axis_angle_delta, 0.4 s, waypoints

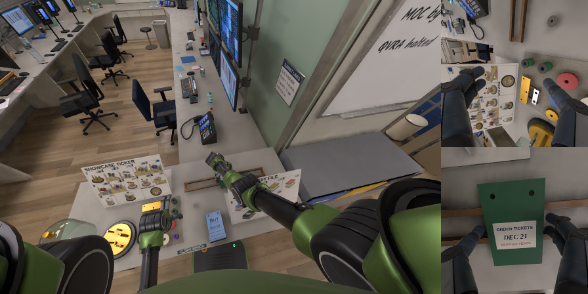R 533 -80 25, -13 -2 -99, -13 99 0, 103, tips 0 -61 145, 12 59 147, -12 59 147. L 326 243 176, 70 7 -71, -71 -6 -70, 98, tips 0 58 145, 12 -57 146, -12 -57 147. Base. Camera 106 -6 989, 58 -5 -81, -9 -100 0

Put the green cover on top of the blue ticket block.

right position: -0.1 0.0 0.0; gripper: 9.5; thumb: 0.0 0.5 0.0; index: 0.0 -0.5 0.0; middle: 0.0 -0.4 0.0
left position: 0.0 0.0 0.0; gripper: 9.9; thumb: 0.0 0.0 0.0; index: 0.0 -0.1 0.0; middle: 0.0 0.0 0.0
base: 0.0 0.0 0.0
